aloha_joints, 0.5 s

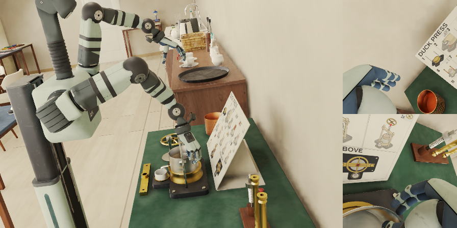R joints 113 -11 40 87 56 -15 58, 490 -43 122, -16 21 -96, 55 -79 -27, 20, tips 13 23 104, 20 56 105, 5 55 105, -8 34 55. L joints 166 -7 -47 110 -43 -25 -9, 461 357 446, 0 0 -100, -100 0 0, 81, tips 13 10 103, 18 -89 104, 3 -89 105, -11 -90 102. Torso joints 728. Base. Camera 520 -1229 759, -7 94 -34, 99 1 -15
[2.904, -0.115, -0.818, 1.923, -0.747, -0.442, -0.158, 1.00, 0.013, 0.010, 0.103, 0.018, -0.089, 0.104, 0.003, -0.089, 0.105, -0.011, -0.090, 0.102, 1.971, -0.194, 0.695, 1.519, 0.984, -0.262, 1.013, 0.24, 0.013, 0.023, 0.104, 0.020, 0.056, 0.105, 0.005, 0.055, 0.105, -0.008, 0.034, 0.055, 0.728, 0.000, 0.000, 0.000]

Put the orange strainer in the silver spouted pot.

[2.903, -0.114, -0.818, 1.921, -0.747, -0.442, -0.158, 1.00, 0.013, 0.010, 0.103, 0.018, -0.089, 0.104, 0.003, -0.089, 0.105, -0.011, -0.090, 0.102, 2.064, -0.172, 0.734, 1.564, 1.011, -0.319, 1.001, 0.24, 0.013, 0.023, 0.104, 0.020, 0.055, 0.105, 0.005, 0.055, 0.105, -0.008, 0.034, 0.055, 0.728, 0.000, 0.000, 0.000]
